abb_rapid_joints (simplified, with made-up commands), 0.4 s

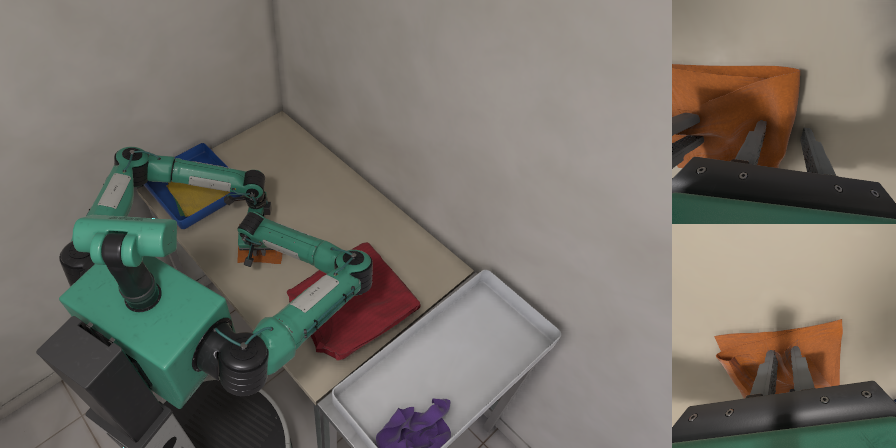R joints 78 11 -100 99 -115 72 -121, 517 89 17, 18 15 -97, -56 83 2, 18. L joints 82 33 -100 90 -95 75 -5, 611 155 13, -3 -2 -100, 89 45 -4, 45. Torso joints 635. Base. Camera -252 -698 1543, 52 33 -79, 53 -85 0
T_ROB_R: MoveAbsJ [78.1,10.9,-99.9,98.8,-114.9,71.5,-120.9], v10, fine, tool0;
T_ROB_R: g_MoveTo 18.5;
T_ROB_L: MoveAbsJ [81.5,33.2,-100.3,90.1,-95.2,75.1,-5.2], v10, fine, tool0;
T_ROB_L: g_MoveTo 45.4;
Set_torso [634.7];
Set_base [0.0,0.0,0.0];

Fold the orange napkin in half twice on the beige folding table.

T_ROB_R: MoveAbsJ [77.8,11.5,-99.7,98.4,-114.1,70.9,-121.9], v10, fine, tool0;
T_ROB_R: g_MoveTo 13.9;
T_ROB_L: MoveAbsJ [81.1,33.2,-100.5,89.9,-95.5,74.7,-5.3], v10, fine, tool0;
T_ROB_L: g_MoveTo 45.2;
